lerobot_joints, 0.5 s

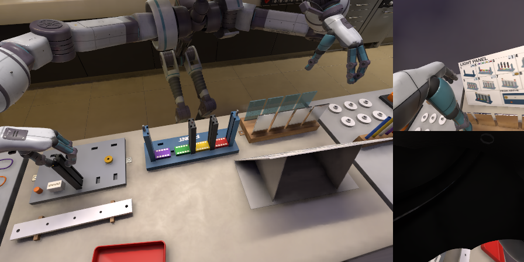R joints -24 115 59 46 140 -104 -97, 698 -700 155, 0 4 -100, 13 99 4, 32, tips 21 32 153, 30 84 154, 6 85 154. L joints 125 47 -56 111 55 -99 66, 790 200 281, 22 -8 -97, -95 -24 -20, 119, tips 21 14 152, 30 -130 154, 6 -130 154. Torso joints 280. Camera 1136 -459 669, -57 27 -78, 40 91 2
{"right_j1.pos": -24.1, "right_j2.pos": 115.3, "right_j3.pos": 59.4, "right_j4.pos": 45.7, "right_j5.pos": 140.4, "right_j6.pos": -103.9, "right_j7.pos": -97.0, "right_grip.pos": 27, "right_thumb_x.pos": 21.5, "right_thumb_y.pos": 32.0, "right_thumb_z.pos": 153.2, "right_index_x.pos": 30.4, "right_index_y.pos": 84.4, "right_index_z.pos": 154.3, "right_middle_x.pos": 5.7, "right_middle_y.pos": 84.7, "right_middle_z.pos": 154.0, "left_j1.pos": 125.2, "left_j2.pos": 46.9, "left_j3.pos": -55.6, "left_j4.pos": 110.6, "left_j5.pos": 55.5, "left_j6.pos": -99.0, "left_j7.pos": 65.9, "left_grip.pos": 100, "left_thumb_x.pos": 21.4, "left_thumb_y.pos": 13.5, "left_thumb_z.pos": 151.9, "left_index_x.pos": 29.9, "left_index_y.pos": -129.6, "left_index_z.pos": 153.6, "left_middle_x.pos": 5.8, "left_middle_y.pos": -130.1, "left_middle_z.pos": 154.5, "t1.pos": 279.8}

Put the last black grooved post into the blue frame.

{"right_j1.pos": -24.5, "right_j2.pos": 115.0, "right_j3.pos": 59.3, "right_j4.pos": 46.3, "right_j5.pos": 140.4, "right_j6.pos": -103.2, "right_j7.pos": -97.1, "right_grip.pos": 26, "right_thumb_x.pos": 21.5, "right_thumb_y.pos": 33.3, "right_thumb_z.pos": 153.2, "right_index_x.pos": 29.9, "right_index_y.pos": 83.3, "right_index_z.pos": 154.3, "right_middle_x.pos": 5.7, "right_middle_y.pos": 83.2, "right_middle_z.pos": 154.0, "left_j1.pos": 125.2, "left_j2.pos": 46.9, "left_j3.pos": -55.6, "left_j4.pos": 110.6, "left_j5.pos": 55.5, "left_j6.pos": -99.0, "left_j7.pos": 65.9, "left_grip.pos": 100, "left_thumb_x.pos": 21.4, "left_thumb_y.pos": 13.5, "left_thumb_z.pos": 151.9, "left_index_x.pos": 29.9, "left_index_y.pos": -129.6, "left_index_z.pos": 153.6, "left_middle_x.pos": 5.8, "left_middle_y.pos": -130.1, "left_middle_z.pos": 154.5, "t1.pos": 279.8}
